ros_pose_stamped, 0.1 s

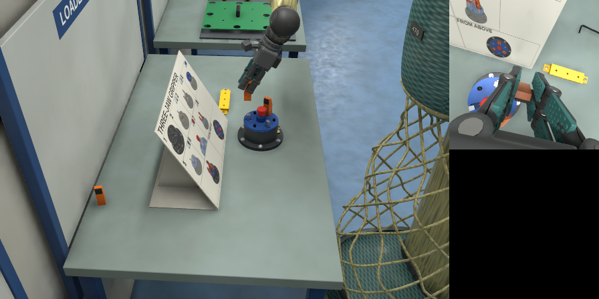R 567 -257 171, 43 -9 -90, -20 -98 0, 20. Base. Camera 821 990 944, -11 -77 -63, -99 15 0
pose: {position: {x: 0.5667, y: -0.2567, z: 0.1711}, orientation: {x: 0.970, y: -0.100, z: 0.222, w: 0.023}}
gripper: {position: 0.0201}
base: {forward: 0.0000, left: 0.0000, turn_left: 0.000}

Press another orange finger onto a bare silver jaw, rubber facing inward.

pose: {position: {x: 0.5692, y: -0.2347, z: 0.1693}, orientation: {x: 0.970, y: -0.099, z: 0.222, w: 0.024}}
gripper: {position: 0.0003}
